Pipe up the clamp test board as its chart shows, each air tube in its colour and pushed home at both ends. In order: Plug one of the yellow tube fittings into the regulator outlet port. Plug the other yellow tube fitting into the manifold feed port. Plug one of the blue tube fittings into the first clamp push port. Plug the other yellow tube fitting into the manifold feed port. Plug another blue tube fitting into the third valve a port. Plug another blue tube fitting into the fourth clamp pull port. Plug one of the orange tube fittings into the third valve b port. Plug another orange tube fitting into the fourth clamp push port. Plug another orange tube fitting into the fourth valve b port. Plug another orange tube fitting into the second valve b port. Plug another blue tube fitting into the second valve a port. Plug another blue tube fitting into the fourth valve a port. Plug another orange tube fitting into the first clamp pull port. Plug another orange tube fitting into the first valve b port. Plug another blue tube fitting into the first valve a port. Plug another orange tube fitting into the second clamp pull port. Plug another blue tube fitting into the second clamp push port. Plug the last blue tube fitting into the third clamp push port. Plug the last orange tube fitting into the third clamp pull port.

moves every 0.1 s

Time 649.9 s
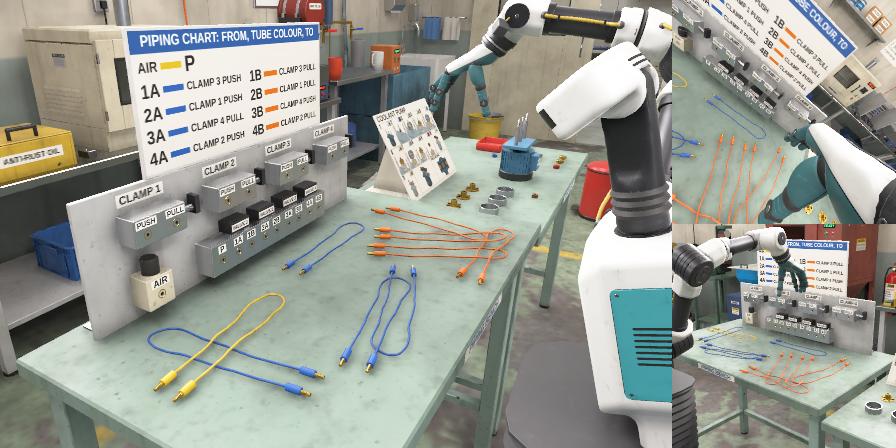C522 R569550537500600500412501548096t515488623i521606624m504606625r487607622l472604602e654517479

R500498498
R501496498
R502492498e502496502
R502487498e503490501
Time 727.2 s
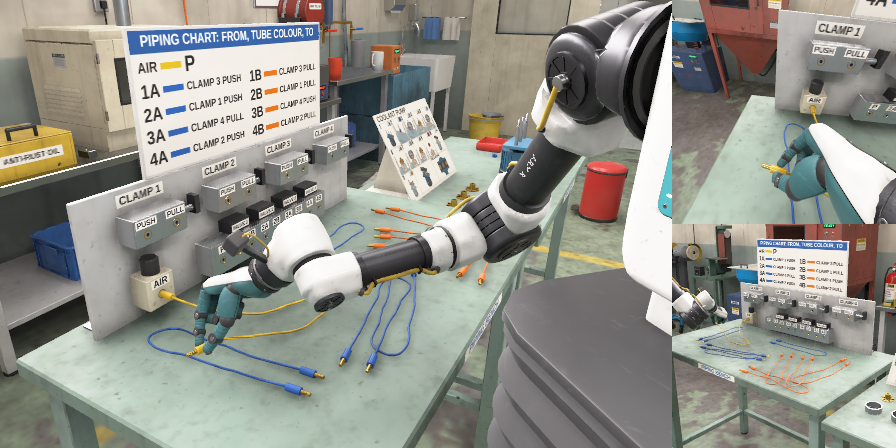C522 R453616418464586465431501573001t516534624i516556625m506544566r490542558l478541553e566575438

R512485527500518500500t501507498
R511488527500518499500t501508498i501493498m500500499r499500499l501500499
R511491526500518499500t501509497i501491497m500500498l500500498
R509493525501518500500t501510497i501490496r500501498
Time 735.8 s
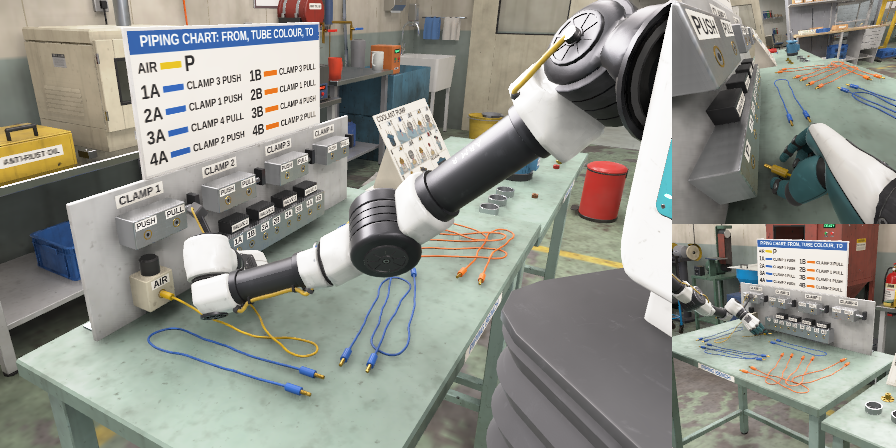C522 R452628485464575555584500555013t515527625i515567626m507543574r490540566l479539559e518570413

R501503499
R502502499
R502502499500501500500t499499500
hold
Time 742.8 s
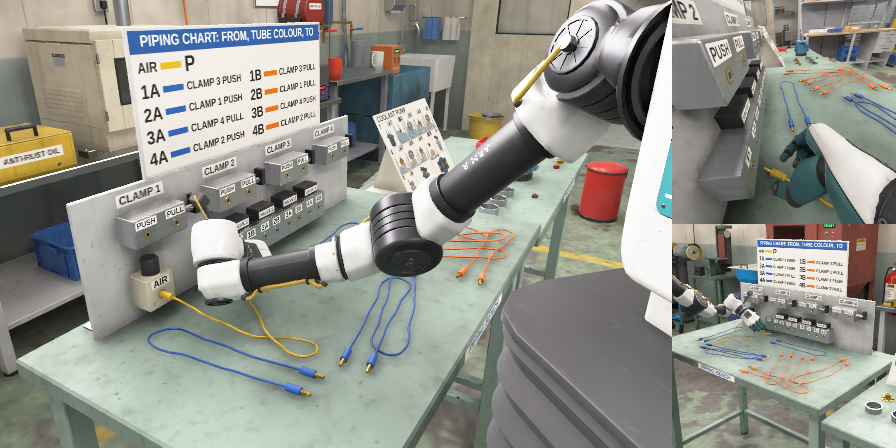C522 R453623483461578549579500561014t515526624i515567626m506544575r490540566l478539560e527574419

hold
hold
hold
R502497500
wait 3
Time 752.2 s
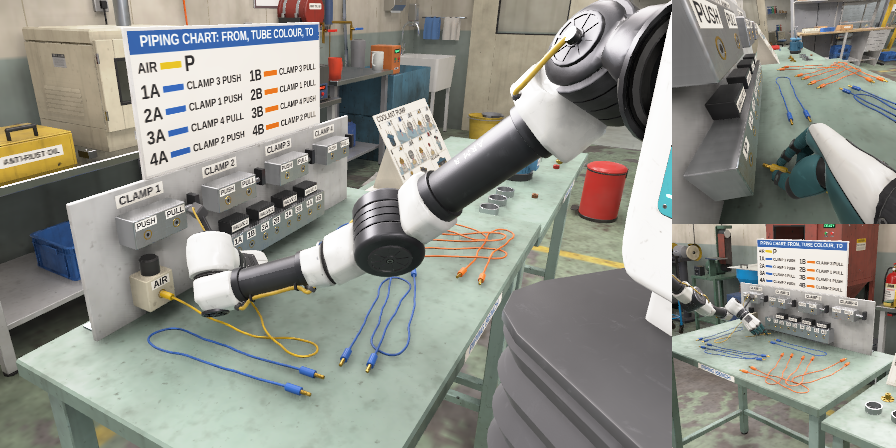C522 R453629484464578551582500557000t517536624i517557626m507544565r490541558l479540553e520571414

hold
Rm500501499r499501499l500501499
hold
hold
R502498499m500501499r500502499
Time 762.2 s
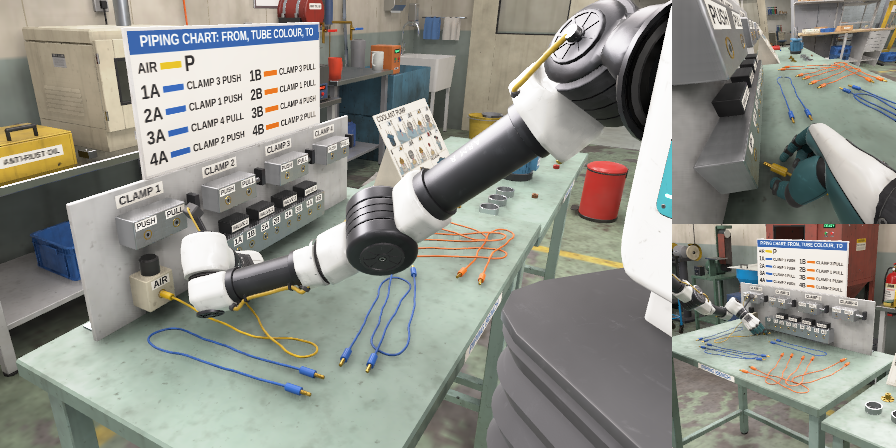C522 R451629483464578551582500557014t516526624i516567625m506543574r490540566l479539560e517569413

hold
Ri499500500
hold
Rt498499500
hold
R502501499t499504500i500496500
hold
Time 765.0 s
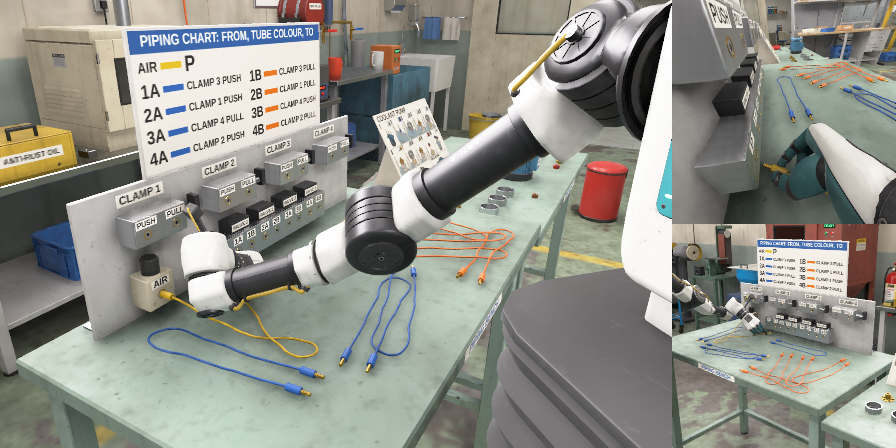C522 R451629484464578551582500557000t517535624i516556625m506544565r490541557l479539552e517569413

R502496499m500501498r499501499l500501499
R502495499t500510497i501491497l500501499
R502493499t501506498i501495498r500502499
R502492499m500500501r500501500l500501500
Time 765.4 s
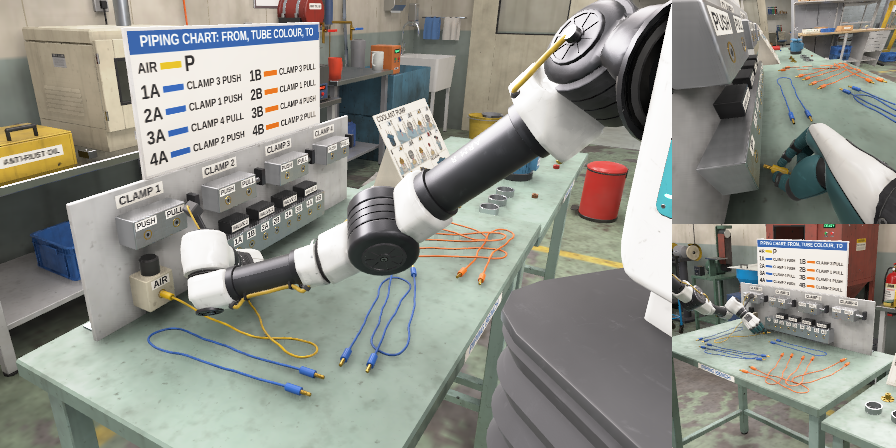C522 R451628483464578551582500557001t515535624i516557625m506545563r490542556l478541551e518570413

R502493499r500501501l500500501
R502495499
hold
hold
hold
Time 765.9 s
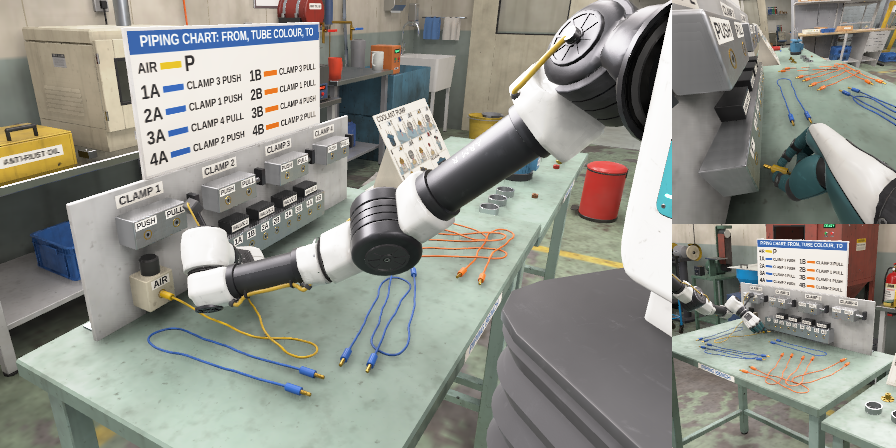C522 R451627483464578551582500557001t516535624i516557625m506545564r490543557l478541552e519570414

R506497499500497501500
R511497497500494501500
R518497494500490500500
R521497492500487500500
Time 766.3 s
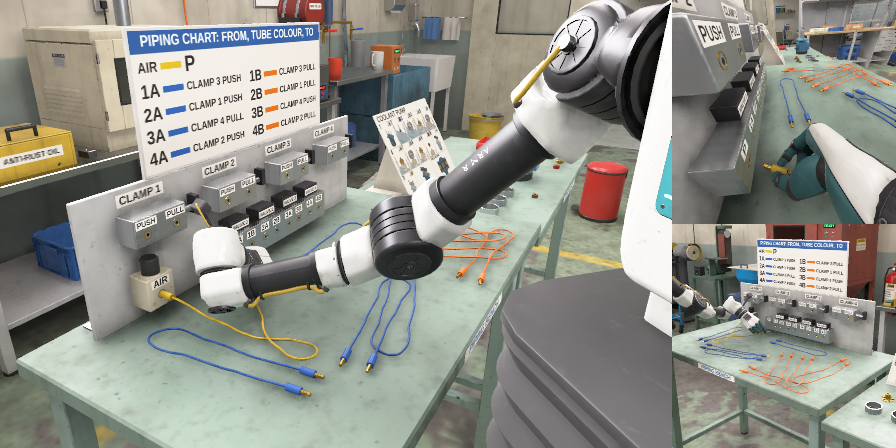C522 R455626482460578548577501563001t516535624i516557625m506545564r490543557l478541552e529575419

R524498491500486500500t502507498i501493498m500500501
R524499490500486500500t502509498i501492498
R524499490500486500500t501510497i501490497m500500499r500500499l500501499
R525499490500486500500t501512496i502489496
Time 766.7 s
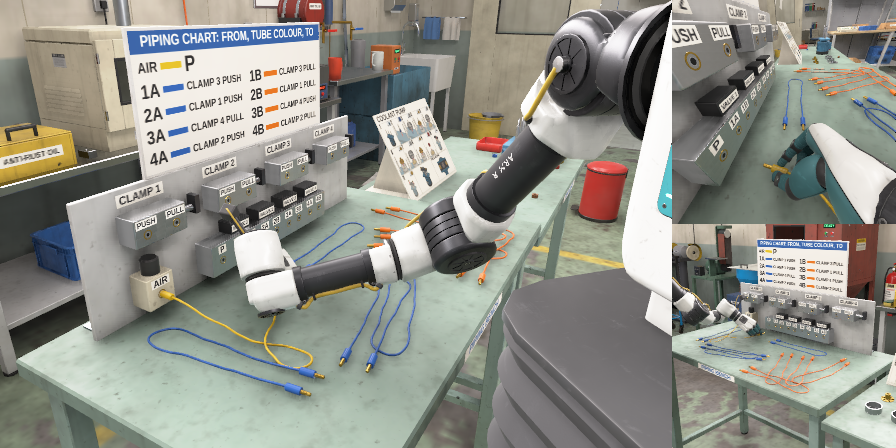C522 R464626478451578539563500578000t516536624i516557626m506545565r490543557l478541552e550578431

R523500490500487500500t501510497i502490497
R520501490500488500500t501508497i501492497m500500499
R516502491500491500500t501506498i501493498
R512503493500494500500i501494498m500500501
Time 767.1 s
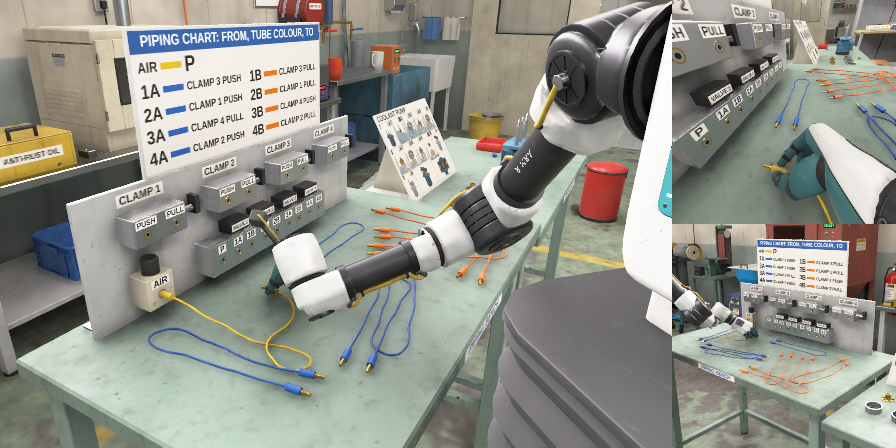C522 R472627474445578531550500587000t516535624i516557625m506545563r490543556l478542551e564574439

R506503496r500500501l501499501
R502502498
R500501499m500500501
hold
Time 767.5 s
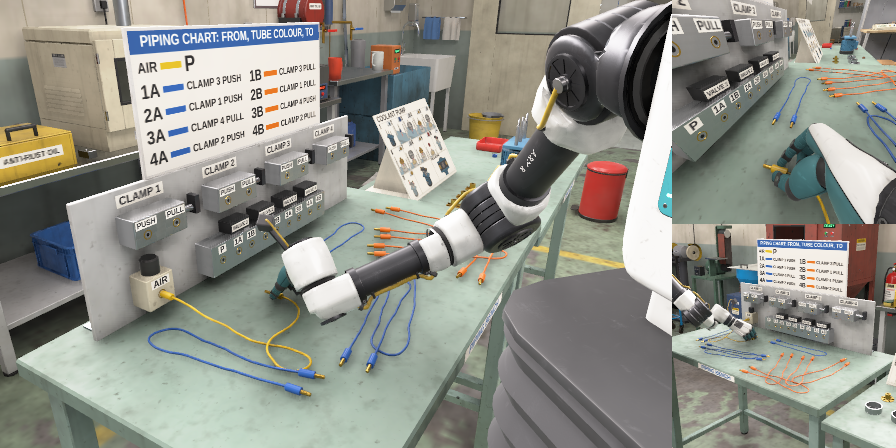C522 R474629473445578529547500588000t516535624i516557626m507545564r490543557l478541552e566574439

hold
hold
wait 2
R499499499
R498499499
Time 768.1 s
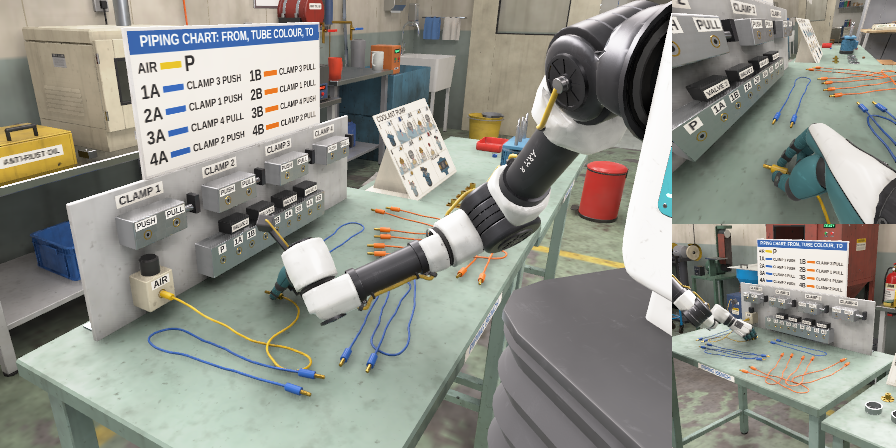C522 R474629473445578530547500588000t516535624i516557626m507545565r490543557l478541552e566574439

hold
hold
hold
Rt501503499i500497499
R500498499t499500500i500500501
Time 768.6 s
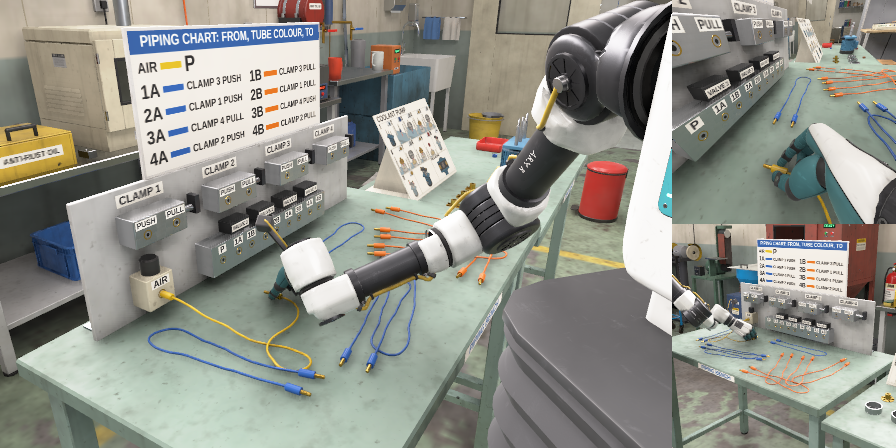C522 R474629473445578530547500588001t517535624i516557626m507545565r490543557l478541552e566574439

Rt500498500i500502500
Rt500496500i500504499
Rt499491500i499510499m500500502r500500502l500500502
Rt499492500m500498504r500498504
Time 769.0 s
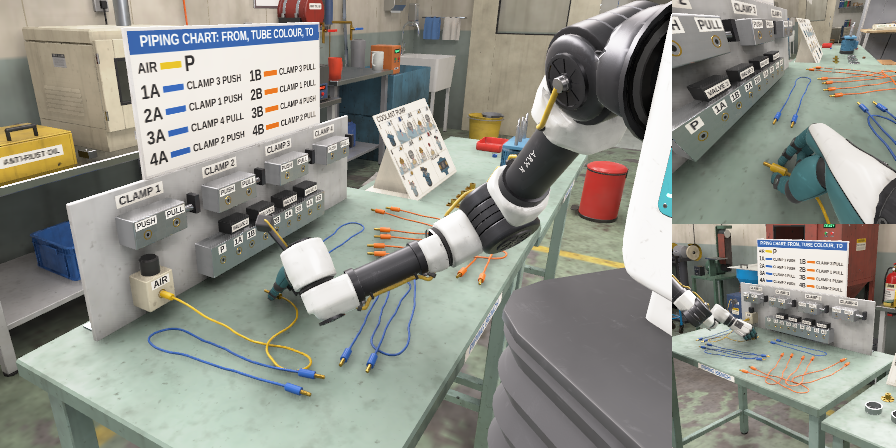C522 R474629473445578529547500588007t516531624i516562625m507545565r490543558l478541552e566574439

Rt499495500i499506500m500499503r500500504l500499505
Rm500498505r500501504l500499503
R500497500499500498500r500500503l500500503
R499496500497500495500m500499504l500500502
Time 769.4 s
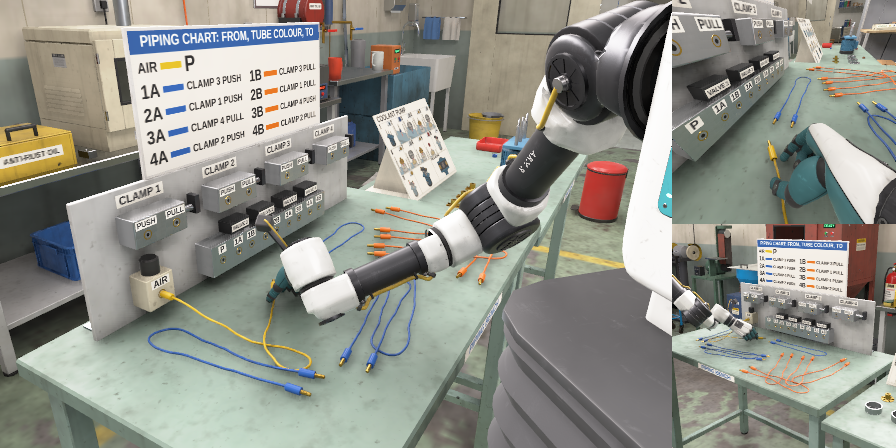C522 R474629474445578529547500588014t515526624i515568625m507542571r490542563l478540557e566574439

R498494500495500492500i500499500
R498493499494500488500m500501502r500499502
R497493500493500486500l501500501
R497494500492500485500
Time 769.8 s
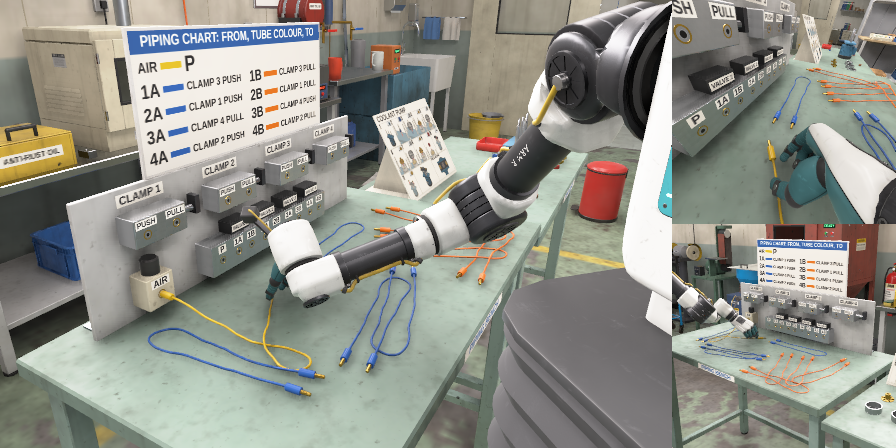C522 R473627474458588522547501588014t515526624i515567625m507543573r490541565l478540558e561571442

R498494500492500485500m500501501
R498494500492500485500l500499501
R497495501492500485500
R497496501492500485500
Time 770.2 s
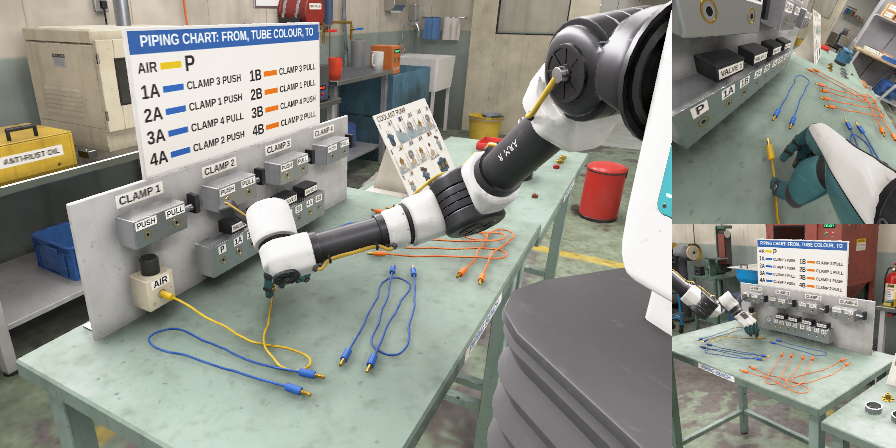C522 R473626474477597511547501588014t515526624i515567625m507544574r490541566l479539560e552569442

R498497501493500486500
R499497500494500488500
R499497500495500490500
R499497500496500492500
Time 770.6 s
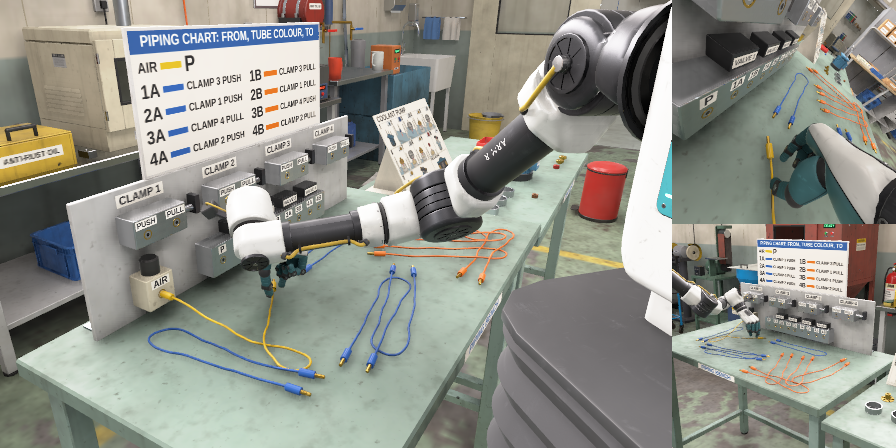C522 R473625474495600502548501588014t515526624i515567625m507544574r490541566l479539560e543570438

R500497500497500495500
hold
R501498500500500499500
hold
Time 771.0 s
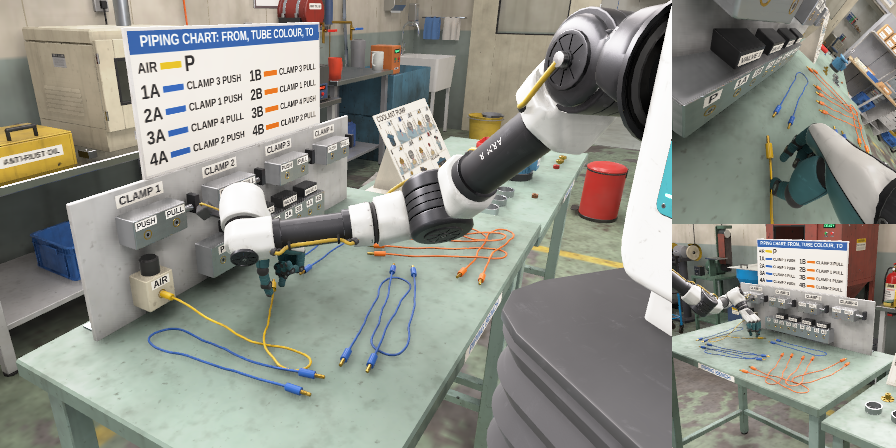C522 R473625474500600499548501588014t515526624i515567625m507544574r490541566l479539560e541570436

hold
R500498499502502503500
R501498500504505506500
R501498502505509508500
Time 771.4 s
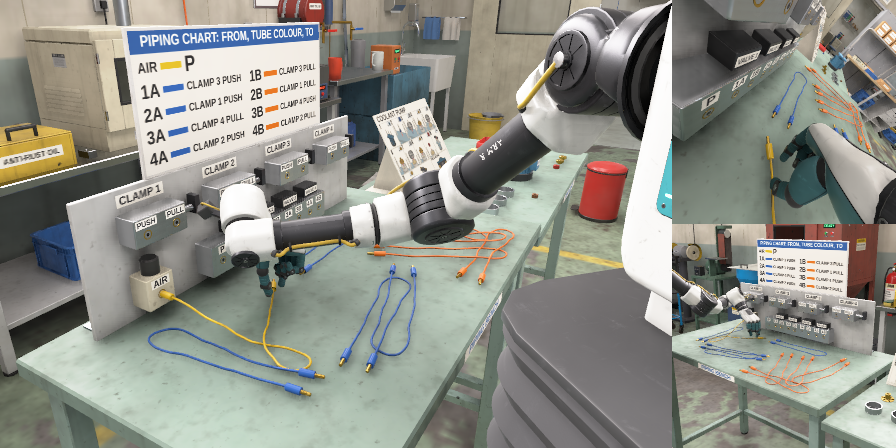C522 R472625474498600501549501587014t515526624i515567625m507544574r490541566l479539560e542570437

R501498503506512510500
R500498503507514510500
R500498502507514509500
R500498501507515507500
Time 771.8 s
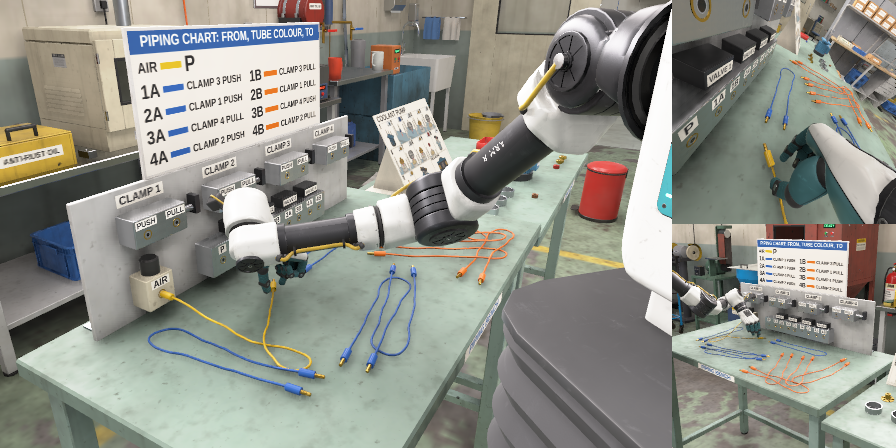C522 R472625476484598512565501576014t515526624i515567625m507544574r490541566l479539560e542571436

R499498502507515506500
R499498502506516505500
R499498501506516505500
R499498501506517504500
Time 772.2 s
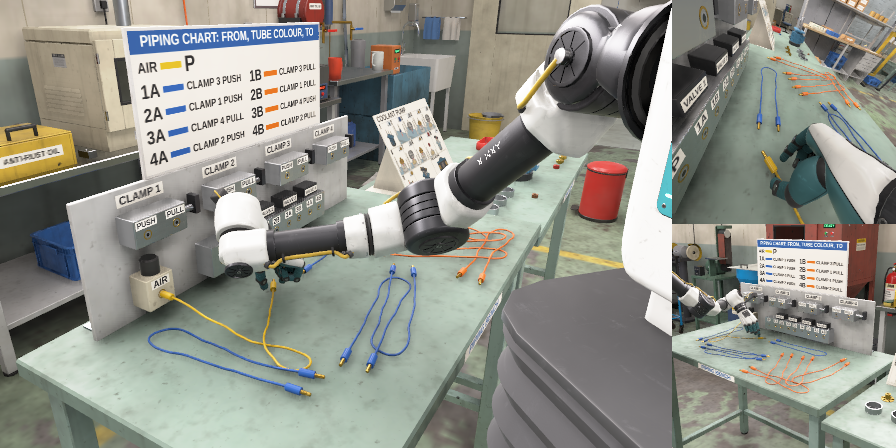C522 R471625478481595525581500559014t515526624i515567625m507544574r490541566l479539560e538572431

R499498501505517503500
R499498501504517502500
R499498501504517502500
R499498500504516502500
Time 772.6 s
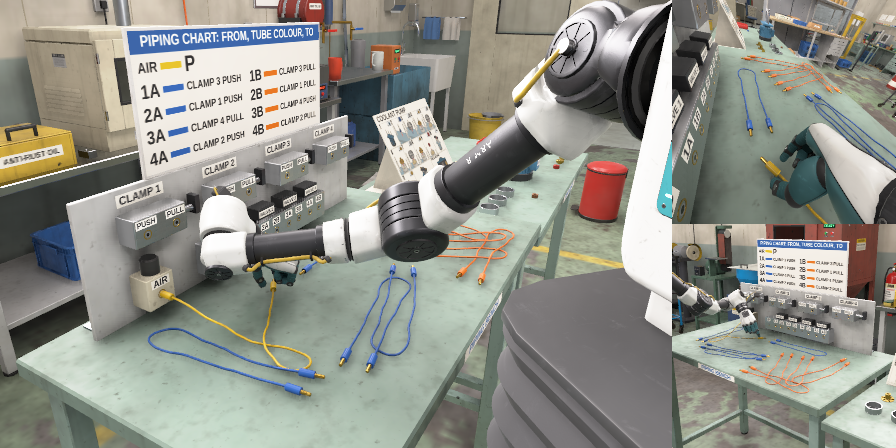C522 R471625479485592535593500538014t515526624i515567625m507544574r490541566l479539560e529571425

R499498500503514501500
R500498500502511500500
R500498500501508500500
hold
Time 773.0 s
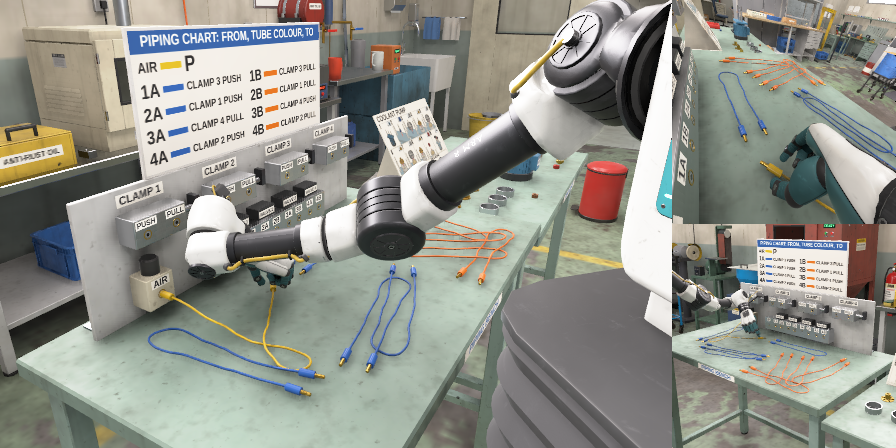C522 R470625480491591540598500522014t515526624i515567625m507544574r490541566l479539560e521568421

R502498499501502500500
R502498499
hold
hold
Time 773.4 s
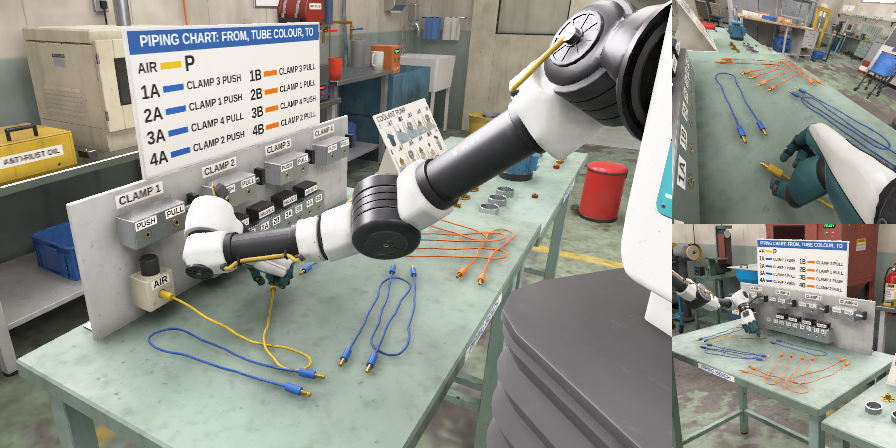C522 R470625480492591541598500520014t515526624i515567625m507544574r490541566l479539560e520567420

hold
hold
hold
R503497499
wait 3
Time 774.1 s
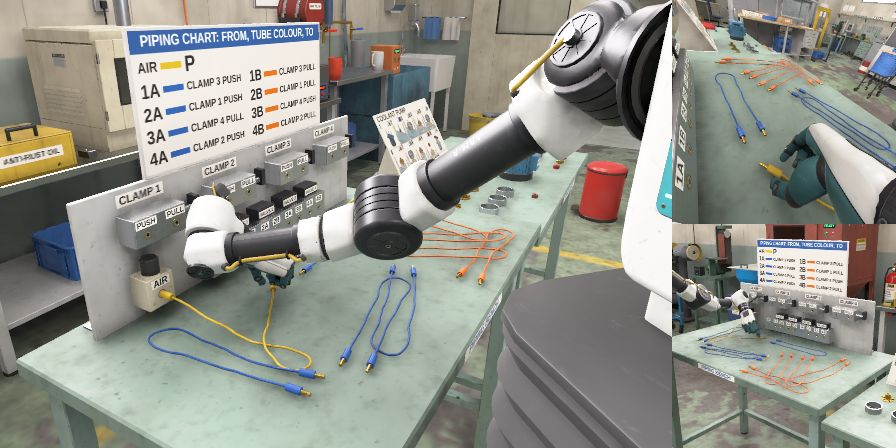C522 R470625480492591541598500520014t515526624i515567625m507544574r490541566l479539560e520568421

R502499501
R502500503
R501500505
R501500504
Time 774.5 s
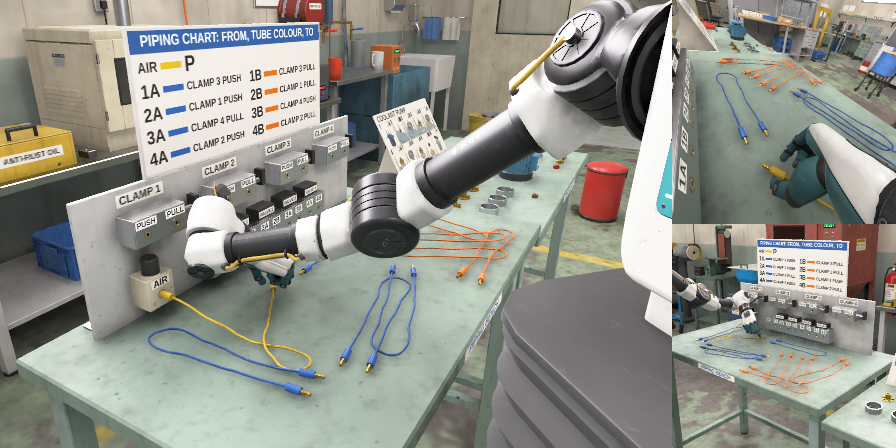C522 R470626482492591541598500520014t515526624i515567625m507544574r490541566l479539560e519567421

R502503502
R502505500
R501505499
R501503499
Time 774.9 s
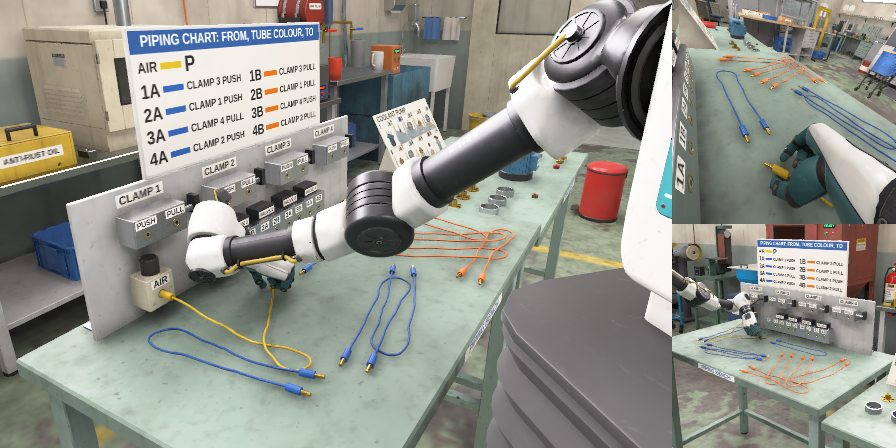C522 R470628482492591541598500520014t515526624i515567625m507544574r490541566l479539560e517566419

R502502499
R502501499
hold
R502501499
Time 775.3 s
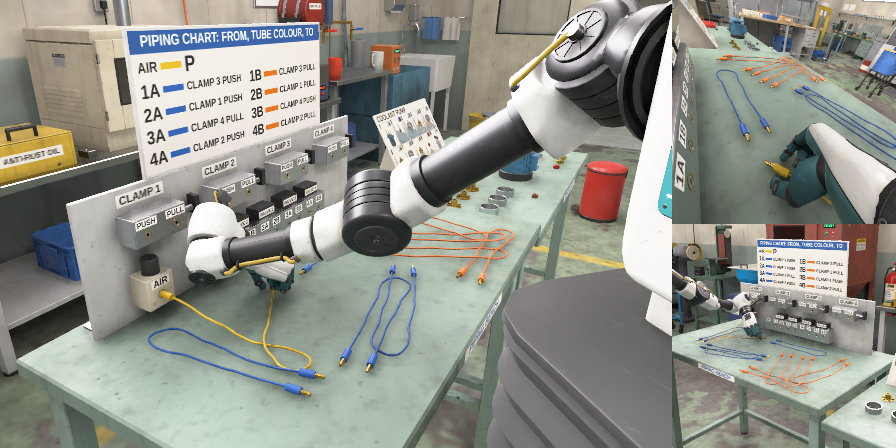C522 R470629482491591541598500520014t516526624i515567625m507544574r490541566l479539560e516565419

hold
Rt499500501
Ri499500500
R503501499t500504500i500496500
R503501499500500500500t499504500
Rt499505500i500495500
